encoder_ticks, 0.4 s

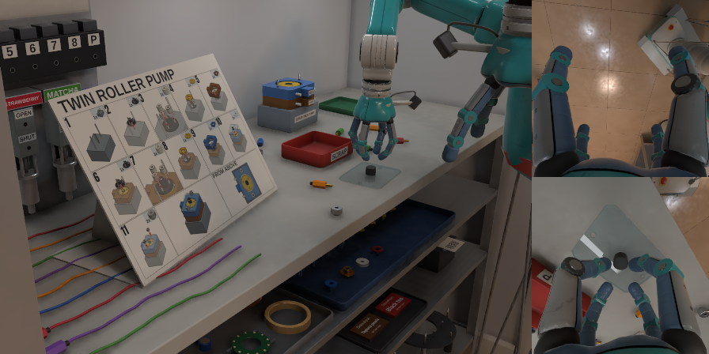R joints 98 80 -104 131 94 -66 22, 351 -297 55, 0 0 -100, 73 69 -1, 34, tips 0 -23 123, 22 0 123, 0 24 122, -22 0 122. L joints 88 69 -50 105 -72 112 -30, 418 280 266, 0 0 -100, 0 -100 0, 126, tips 0 73 123, 73 0 123, 0 -73 123, -73 0 123. Torso joints 408. Base. Camera 808 845 484, -18 -91 -37, -98 19 1
3160,2963,869,3533,3112,1293,2304,34,0,-23,123,22,0,123,0,24,122,-22,0,122,3046,2833,1484,3238,1231,3321,1709,126,0,73,123,73,0,123,0,-73,123,-73,0,123,408,0,0,2048

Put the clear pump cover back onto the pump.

3151,2958,867,3532,3102,1300,2303,35,0,-24,123,24,0,123,0,24,123,-24,0,123,3046,2833,1484,3238,1231,3321,1709,126,0,73,123,73,0,123,0,-73,123,-73,0,123,408,0,0,2048
